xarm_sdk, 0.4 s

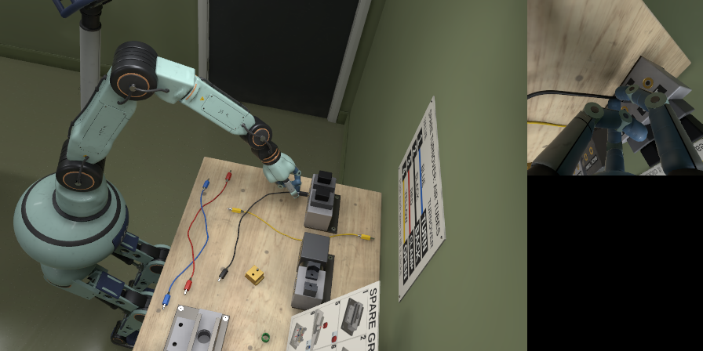R 558 70 46, 55 -5 -84, 83 -7 55, 16, tips 0 29 102, 9 4 146, -9 4 145. Camera 453 -812 1137, 1 65 -76, 99 10 10
arm.set_servo_cartesian([558.3, 69.8, 46.2, 146.7, 0.0, 85.0])
arm.set_gripper_position(95)
arm.move_thumb(0.0, 28.7, 102.3)
arm.move_index(9.1, 3.6, 145.5)
arm.move_middle(-8.6, 3.6, 145.2)

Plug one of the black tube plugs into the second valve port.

arm.set_servo_cartesian([557.4, 69.7, 45.8, 146.8, 0.0, 84.9])
arm.set_gripper_position(62)
arm.move_thumb(0.0, 27.7, 100.3)
arm.move_index(-5.1, -1.7, 138.6)
arm.move_middle(5.3, -2.7, 138.0)
